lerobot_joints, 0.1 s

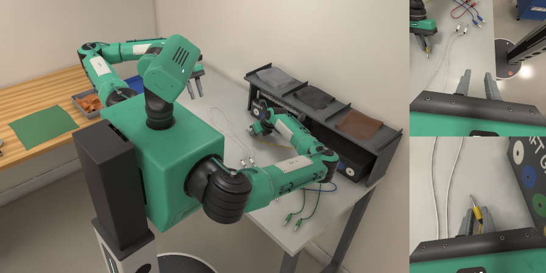R joints 74 7 -93 70 93 -46 -25, 643 163 856, 6 59 -81, 99 -12 -2, 18. L joints 100 82 -95 119 126 -78 -65, 435 319 1070, -11 -58 -80, -99 17 1, 29. Torso joints 643. Base. Camera -351 -667 1891, 49 59 -64, 76 -64 0
{"right_j1.pos": 74.5, "right_j2.pos": 7.3, "right_j3.pos": -93.3, "right_j4.pos": 70.5, "right_j5.pos": 92.7, "right_j6.pos": -46.5, "right_j7.pos": -25.4, "right_grip.pos": 16, "left_j1.pos": 99.9, "left_j2.pos": 81.7, "left_j3.pos": -94.8, "left_j4.pos": 118.5, "left_j5.pos": 126.5, "left_j6.pos": -77.9, "left_j7.pos": -65.3, "left_grip.pos": 26, "t1.pos": 643.4, "forward.pos": 0.0, "left.pos": 0.0, "turn_left.pos": 0.0}

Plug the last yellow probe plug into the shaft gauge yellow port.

{"right_j1.pos": 74.5, "right_j2.pos": 7.4, "right_j3.pos": -93.4, "right_j4.pos": 70.8, "right_j5.pos": 92.4, "right_j6.pos": -46.4, "right_j7.pos": -24.9, "right_grip.pos": 16, "left_j1.pos": 99.9, "left_j2.pos": 81.7, "left_j3.pos": -94.8, "left_j4.pos": 118.5, "left_j5.pos": 126.5, "left_j6.pos": -77.9, "left_j7.pos": -65.3, "left_grip.pos": 26, "t1.pos": 643.4, "forward.pos": 0.0, "left.pos": 0.0, "turn_left.pos": 0.0}
